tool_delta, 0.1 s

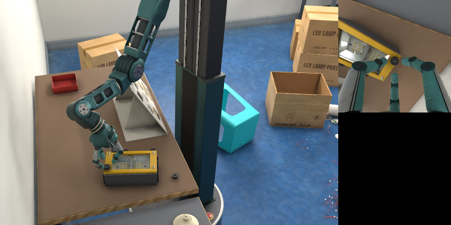R -233 994 1075, 0 100 0, -100 0 -6, 40, tips 0 -28 152, 24 14 153, -25 14 152. Base. Camera 1117, 0 58 81, 100 0 0

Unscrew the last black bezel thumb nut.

R500500500500500500501t500500500i500500500m500500500 B500500499
